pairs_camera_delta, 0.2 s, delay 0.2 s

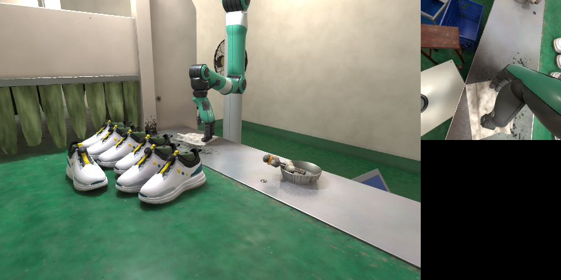R -35 -47 1205, -22 64 74, 36 76 -55, 80, tips 21 8 153, 30 108 155, 6 109 155. Camera 353, 0 -96 -29

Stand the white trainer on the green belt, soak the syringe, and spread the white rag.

position x=+36 y=+15 z=-42 rotation rx=-0.5 ry=+16.5 rz=+4.7 grip=+3 thumb thumb_x=+0 thumb_y=+0 thumb_z=+0 index index_x=+0 index_y=+6 index_z=+0 middle middle_x=+0 middle_y=+1 middle_z=-1
